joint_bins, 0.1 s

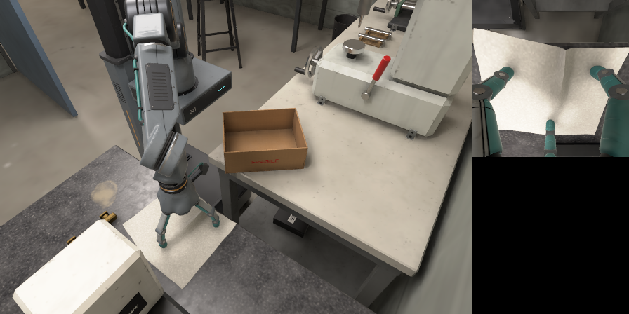R joints 44 52 68 -19 70 -33, 510 -426 114, 0 1 -100, 87 -50 0, 133, tips 0 -72 146, 66 38 145, -65 38 146. Torso joints 496. Camera 866 -655 771, -43 53 -73, 80 60 -3

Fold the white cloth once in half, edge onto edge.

128 128 128 128 128 128 238 128 128 128 127 127 128 128 128 128 128
